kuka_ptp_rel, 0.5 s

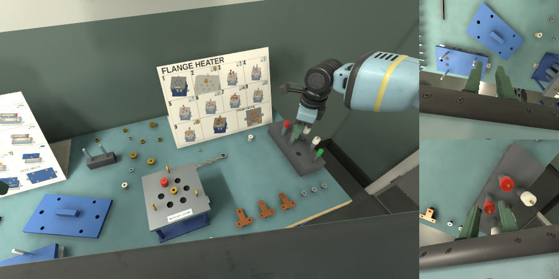R joints 104 48 -109 81 93 -71 -26, 531 -355 120, 0 -1 -100, 85 -52 1, 34. L joints 128 83 -112 125 94 -90 54, 342 398 251, 0 0 -100, 22 -98 0, 26. Torso joints 493. Base. Head -7 50. Camera 122 -9 612, 63 -8 -77, -12 -99 0

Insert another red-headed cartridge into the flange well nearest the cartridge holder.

R: PTP_REL {A1 -0.37, A2 -0.84, A3 -1.82, A4 -1.05, A5 0.64, A6 1.86, A7 -0.35}
L: PTP_REL {A1 -0.25, A2 -0.18, A3 -0.21, A4 -0.17, A5 -0.09, A6 0.22, A7 -0.03}
SET_torso({t1 1.0})
